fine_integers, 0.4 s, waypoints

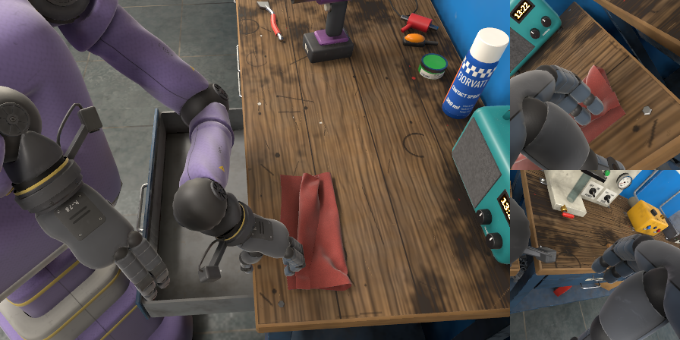R 406 79 1109, 0 0 -100, 100 0 0, 83, tips 17 -11 104, 26 92 107, 7 92 107. L 487 250 913, -1 -2 -100, -69 -72 2, 50, tips 17 -7 106, 26 -73 107, 7 -73 107. Camera 667 19 1585, -39 44 -81, 75 66 -1
40595,7944,110896,-22210,-22210,44,8260,1666,-1082,10422,2632,9175,10657,718,9175,10657,48727,25023,91295,28944,-11593,-72,5025,1675,-721,10588,2632,-7306,10672,718,-7306,10672

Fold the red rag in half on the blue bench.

40586,8006,110875,-22214,-22213,29,8260,1666,-1081,10422,2632,9174,10657,718,9174,10657,47828,32010,91491,28917,-11549,-48,5737,1685,-375,10579,2632,-7666,10662,718,-7666,10662
